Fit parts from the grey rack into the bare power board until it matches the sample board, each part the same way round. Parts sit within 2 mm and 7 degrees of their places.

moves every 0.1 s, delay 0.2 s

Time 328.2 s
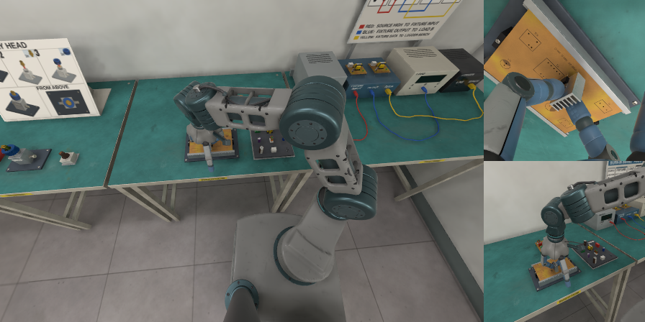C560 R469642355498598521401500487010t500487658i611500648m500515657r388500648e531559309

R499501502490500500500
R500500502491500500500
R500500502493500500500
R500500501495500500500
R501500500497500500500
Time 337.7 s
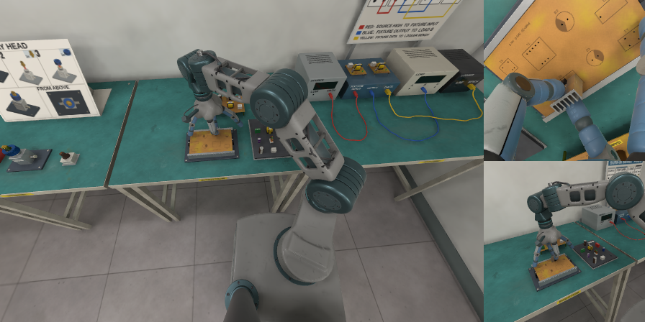C560 R474644372512599496487506599009t500487658i603500653m500515657r397500653e520569328

R500497500t500492500i506500496m500506500r494500497
R500493500t500492500i512500492m500504500r487500492
R500490500t500496500i514500490r486500490
R500488500i512500492r488500491
R500489500t500501500i509500493r491500493
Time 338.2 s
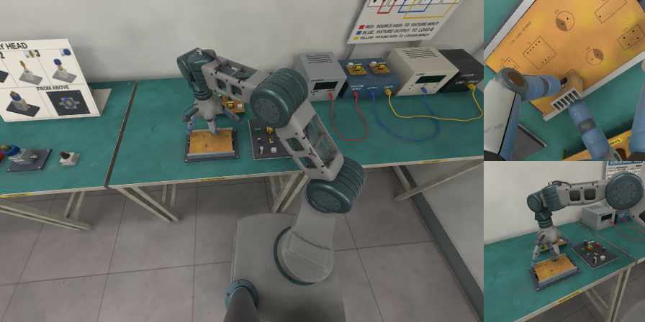C560 R474642372512599496487506599023t500478658i612500648m500521657r388500648e520568328

R500491499r494500495
R500495500i503500497
R500498500r498500498
hold
hold
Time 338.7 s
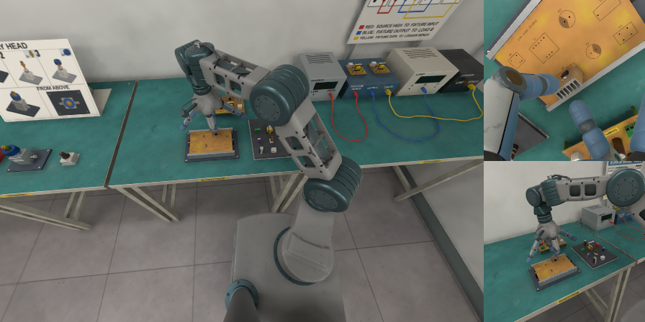C560 R474638372512599496487506599023t500479658i623500639m500521657r377500639e520566328

R503499500500498500500
R505498500499495501500
R510498500499492501500
R514499499500488501500
R518500498500485501500
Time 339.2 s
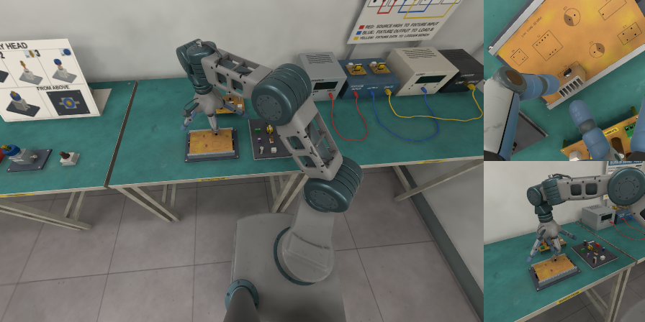C560 R476637372511599496481506598023t500479658i624500639m500521657r376500638e522565327

R522499498499483502500
R527499499499481502500
R530499499499481502500
R532500498499481501500
R535500498499482501500
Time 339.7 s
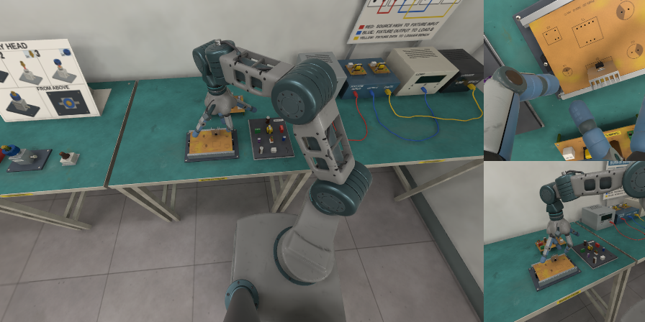C560 R489637371509600498451506587023t500479658i624500639m500521657r376500638e533560323

R536499498499482501500
R537499498499481502500
R538499497499481502500
R539500497500482501500
R538501498500482501500
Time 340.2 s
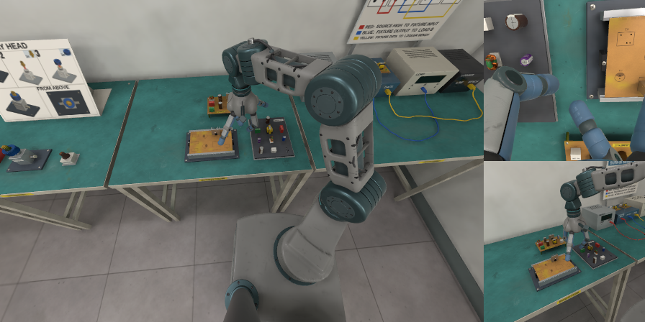C560 R508637370506600500424505565023t500479658i624500639m500521657r376500638e548554317

R537502498499481501500
R536504498499481501500e523499489
R535506498499482502500
R533507498499482502500
R531508499499481501500
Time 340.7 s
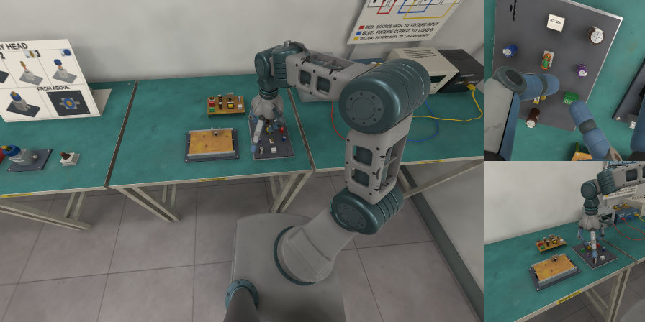C560 R527640369503600501406503535023t500479658i624500639m500521657r376500638e560553310

R528508499499481501500
R525508498499482502500
R520509499500484501500
R516508499500487501500
R512507500500491501500
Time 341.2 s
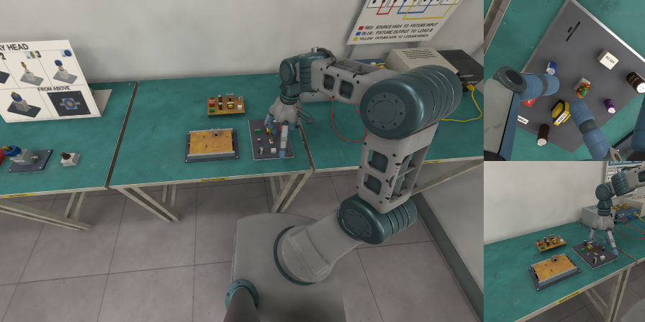C560 R541644368501600500400501502023t500479658i624500639m500521657r376500638e567552307

R508507500500494500500
R504505500500497500500
R501503500
hold
hold
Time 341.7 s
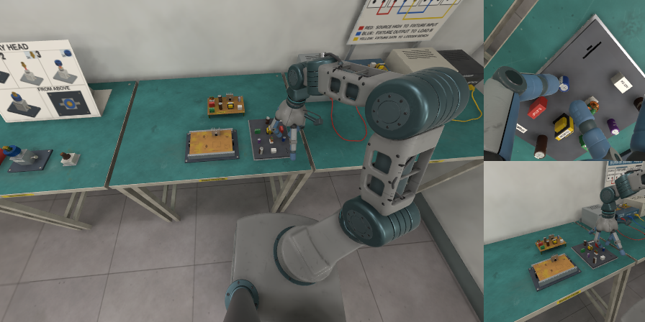C560 R544647368500600500400500491023t500479658i624500639m500521657r376500638e569553307

hold
R500501500
R500503500
R500505499
R499506499
R499507500
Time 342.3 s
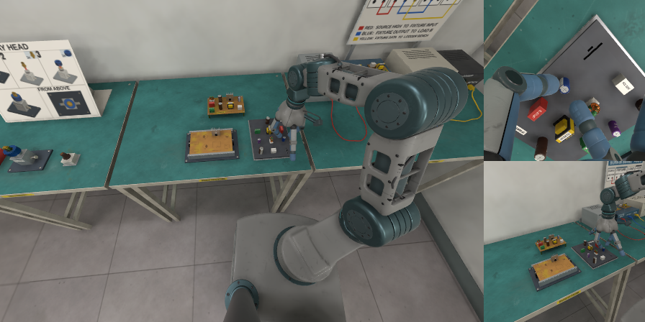C560 R544649368500600500400500492023t500479658i624500639m500521657r376500638e569553308

R500508500
R500508499
R500507499500499500500
R500506500
R500504500
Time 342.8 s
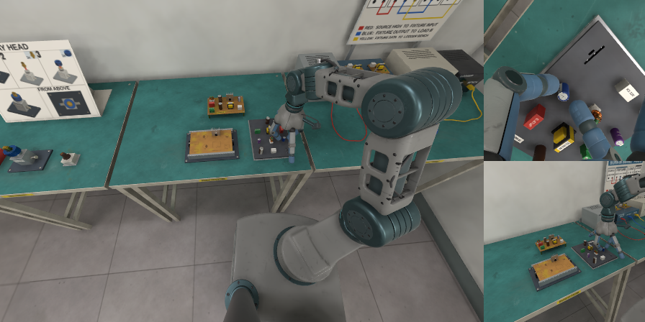C560 R544653368500600500400500491023t500479658i624500639m500521657r376500638e568554309

R500502500
hold
hold
Rt500506500m500496500
hold
Rt500506499m500496500
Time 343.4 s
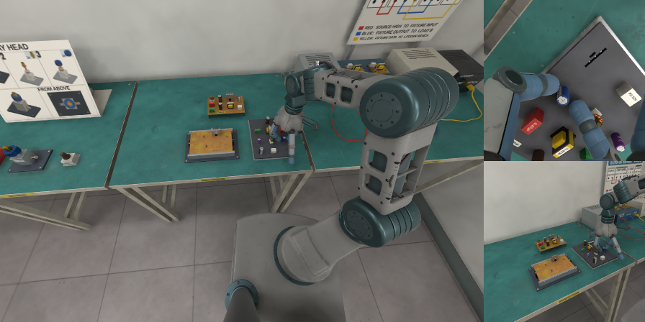C560 R544654368500600500400500491021t500480658i624500639m500520657r376500638e568554309

Rt500506499m500495500
Rt500505500
Rt500500499m500499500
Rt500502498i499500501m500495497r501500501
Rt500503497i496500504m500494496r505500504
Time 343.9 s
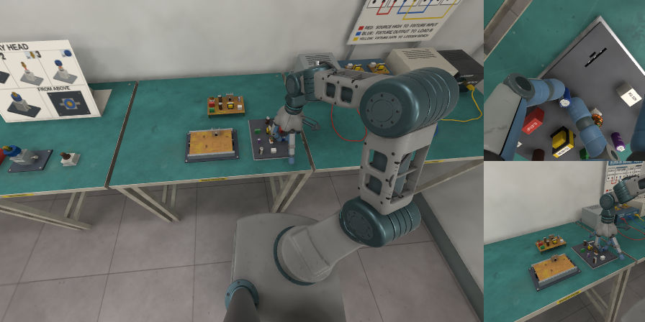C560 R544654368500600500400500491010t500487658i624500639m500516658r376500638e568554309

Rt500504498i494500505m500494497r506500506
Ri494500505r507500506
Ri495500504r507500505
Ri494500505r504500503
Ri494500504r503500502
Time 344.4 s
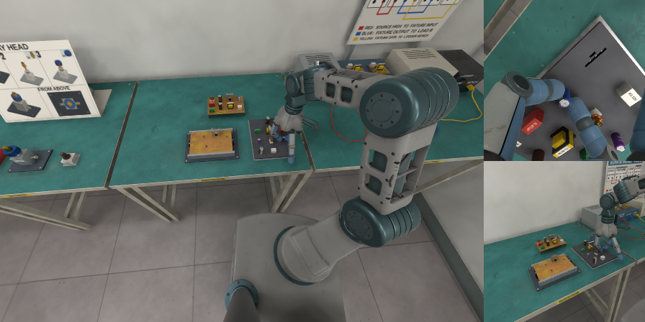C560 R544654368500600500400500491009t500487657i617500644m500515657r384500645e568554309

Ri497500502r505500503
hold
Ri497500502r505500503
R500499500
R500498500
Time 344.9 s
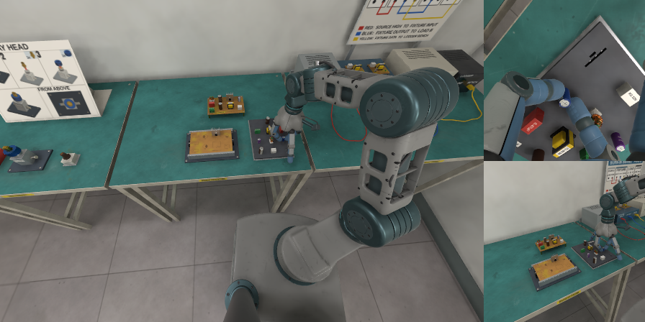C560 R544654368500600500400500491009t500487657i612500648m500515657r391500649e568554309

R500498500
hold
Ri498500501r501500501
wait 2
R500497500
R500493500
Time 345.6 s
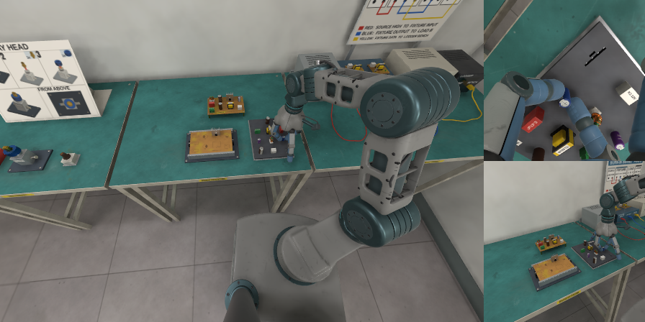C560 R544653368500600500400500491009t500487657i607500651m500515657r393500651e568554309

R500488501
R500485500
R498484500500503500500
R496484500500505500500
R492487501500509500500
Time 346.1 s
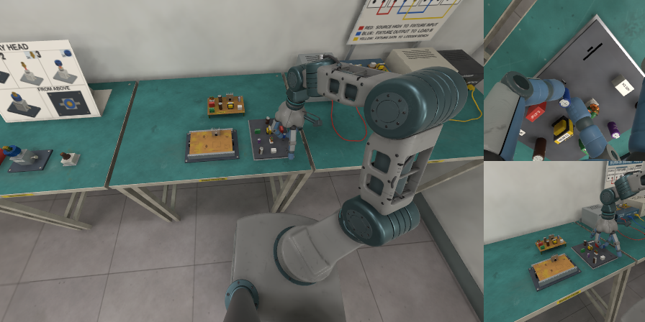C560 R544647368500600500400500492009t500487657i607500651m500515657r393500651e569552307

R488491501500512500500
R484496500500516500500
R481499500501518501500
R478500500501519501500
R476500500501519501500
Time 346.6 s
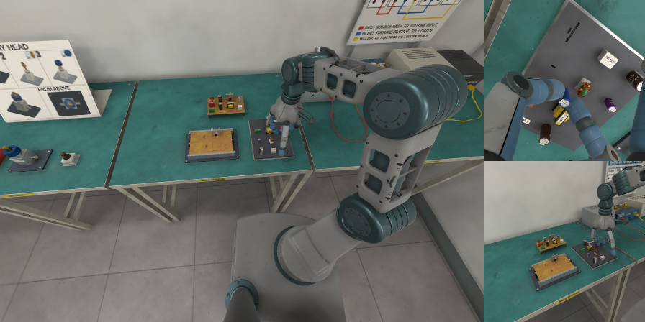C560 R537643368499600501401499516009t500487657i607500651m500515657r393500651e566552307

R473500500501519501500
R472500500501519501500
R470500500501519501500
R469500501502519501500
R468500501502519501500
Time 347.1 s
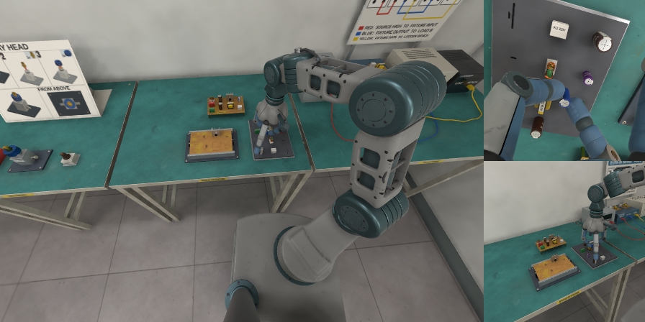C560 R523643368499600503413497550009t500487657i607500651m500515657r393500651e560552310

R468500500501519501500e484506506
R468499501501519502500
R468499501501519502500
R469499501501519501500
R471500500501519501500
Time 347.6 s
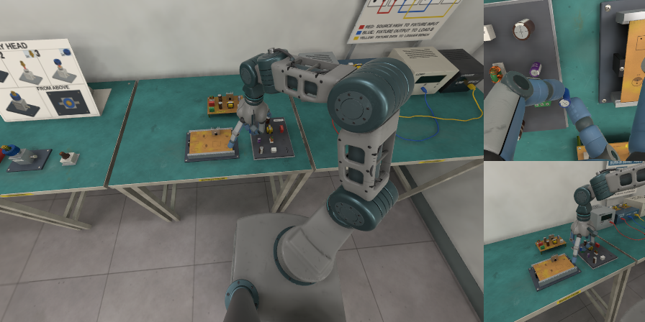C560 R506642369498600506436494577009t500487657i607500651m500515657r393500651e551554313

R473500500502519501500
R474500500502519501500
R476501501501519501500
R479501501501519501500
R484502500501517501500
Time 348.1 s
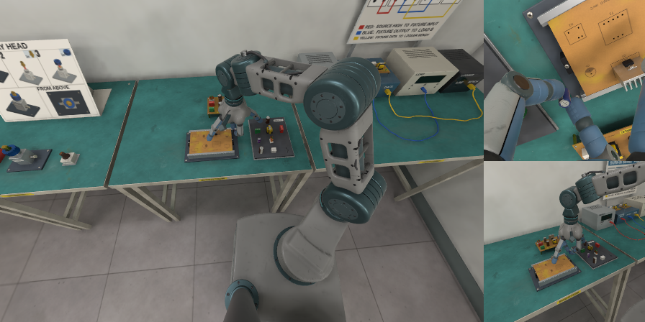C560 R492642369500600509467492594009t500487657i607500651m500515657r393500651e542556316

R486502500501514501500
R491504500501510501500e493507502
R494506500501506501500
R498506500
R499506500500501500500
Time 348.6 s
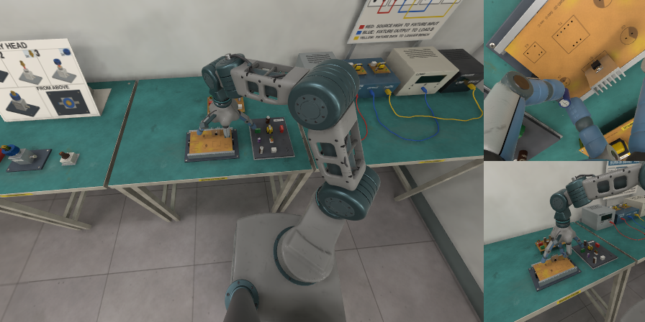C560 R485643369501599510490490599009t500487657i607500651m500515657r393500651e537558318

R500506500
R500504500
R500502499
hold
R500500500
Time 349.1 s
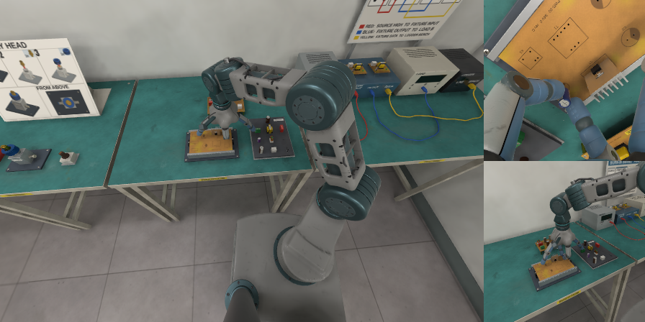C560 R485646369501599510491490599009t500487657i607500651m500515657r393500651e536558318

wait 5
R500500501
R500501501
hold
R500501500
R500501500
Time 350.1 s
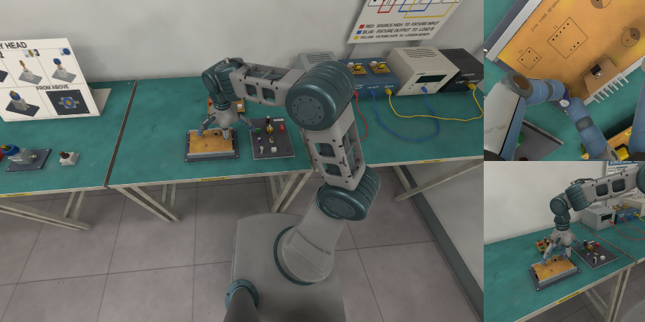C560 R485646370501599510491490599009t500487657i607500651m500515657r393500651e536559318

R500502500
hold
R500502500
R500502500
R500500500
